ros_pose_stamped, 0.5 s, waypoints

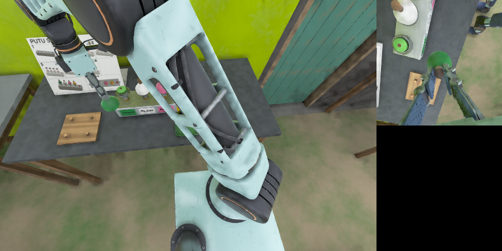R 403 418 1090, 0 0 -100, -85 -53 0, 20. Base. Head -5 60. Camera -14 130 1530, 49 -4 -87, -8 -100 0
pose: {position: {x: 0.4035, y: 0.4177, z: 1.0896}, orientation: {x: 0.875, y: -0.483, z: -0.001, w: 0.000}}
gripper: {position: 0.0195}
base: {forward: 0.0000, left: 0.0000, turn_left: 0.000}
head: {pan: -0.079, tilt: 1.052}

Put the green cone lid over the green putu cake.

pose: {position: {x: 0.4037, y: 0.4172, z: 1.0899}, orientation: {x: 0.876, y: -0.483, z: -0.001, w: 0.000}}
gripper: {position: 0.0148}
base: {forward: 0.0002, left: 0.0335, turn_left: 0.000}
head: {pan: -0.080, tilt: 1.052}
